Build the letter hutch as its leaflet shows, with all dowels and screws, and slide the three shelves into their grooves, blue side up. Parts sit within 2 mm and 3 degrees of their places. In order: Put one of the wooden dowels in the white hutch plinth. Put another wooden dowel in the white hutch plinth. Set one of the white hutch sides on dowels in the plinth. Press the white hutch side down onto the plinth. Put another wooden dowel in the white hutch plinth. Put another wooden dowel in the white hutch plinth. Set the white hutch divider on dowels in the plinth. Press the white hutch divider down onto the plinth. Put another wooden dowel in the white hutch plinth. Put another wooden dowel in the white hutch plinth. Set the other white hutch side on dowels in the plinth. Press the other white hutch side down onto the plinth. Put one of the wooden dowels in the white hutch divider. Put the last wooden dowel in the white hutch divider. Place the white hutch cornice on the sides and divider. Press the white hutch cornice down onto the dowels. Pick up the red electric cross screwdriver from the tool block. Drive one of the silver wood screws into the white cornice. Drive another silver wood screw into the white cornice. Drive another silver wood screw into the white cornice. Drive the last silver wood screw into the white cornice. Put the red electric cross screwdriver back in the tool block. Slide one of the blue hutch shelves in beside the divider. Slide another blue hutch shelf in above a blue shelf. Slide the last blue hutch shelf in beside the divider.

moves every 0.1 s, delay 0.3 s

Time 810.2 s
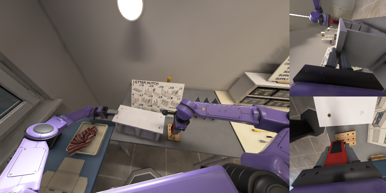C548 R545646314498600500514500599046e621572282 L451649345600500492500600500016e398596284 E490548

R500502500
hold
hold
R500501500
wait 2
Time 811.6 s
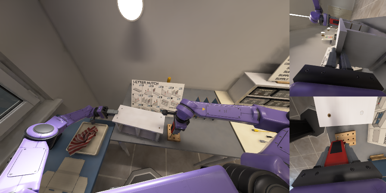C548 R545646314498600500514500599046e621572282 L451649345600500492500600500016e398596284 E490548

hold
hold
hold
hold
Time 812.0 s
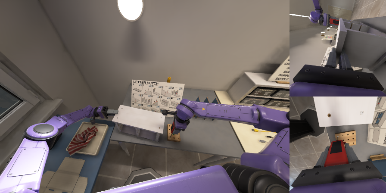C548 R545646314498600500514500599046e621572282 L451649345600500492500600500016e398596284 E490548

R500500500
hold
R500501500
hold
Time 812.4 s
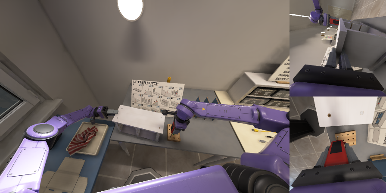C548 R545646314498600500514500599046e621572282 L451649345600500492500600500016e398596284 E490548

hold
hold
hold
hold
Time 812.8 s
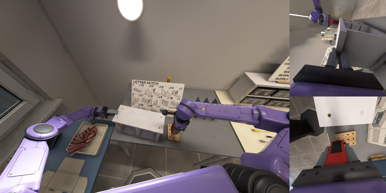C548 R545646314498600500514500599046e621572282 L451649345600500492500600500016e398596284 E490548

hold
hold
hold
hold
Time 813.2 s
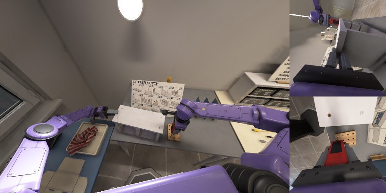C548 R545646314498600500514500599046e621572282 L451649345600499492500600500016e398596284 E490548

hold
R500500501
hold
R500501500
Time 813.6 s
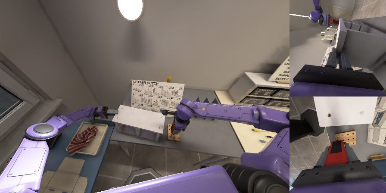C548 R545646314498600500514500599046e621572282 L451649345600499492501600500016e398596284 E490548

R500501500
hold
hold
hold
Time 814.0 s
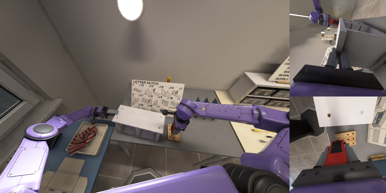C548 R545646314498600500514500599046e621572282 L451649345600500492500600500016e398596284 E490548

hold
hold
hold
hold
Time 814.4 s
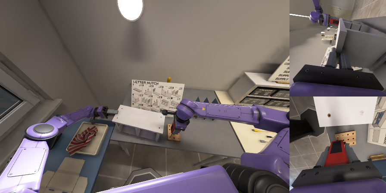C548 R545646314498600500514501599046e621572282 L451649345600499492501600500016e398596284 E490548

hold
hold
hold
R500500500
